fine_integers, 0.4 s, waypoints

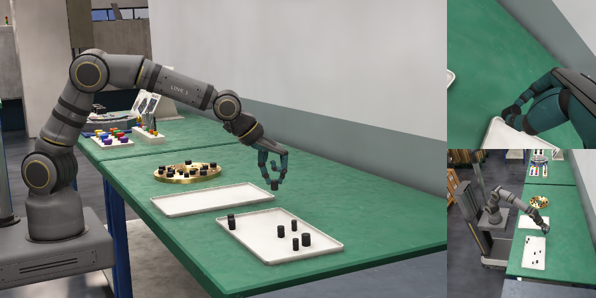R 552 -198 81, 0 0 -100, 96 -27 0, 6, tips 12 26 104, 13 53 106, 5 37 56. Base. Camera -62 -1412 441, 37 91 -20, 92 -38 -5
55172,-19839,8098,-25045,-18937,38,568,1229,2646,10430,1311,5257,10555,524,3691,5595,0,0,0

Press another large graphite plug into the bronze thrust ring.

57916,-3768,8254,-23075,-21265,-87,0,1370,3353,10278,1399,4555,10370,516,3689,5580,-2,-1,0
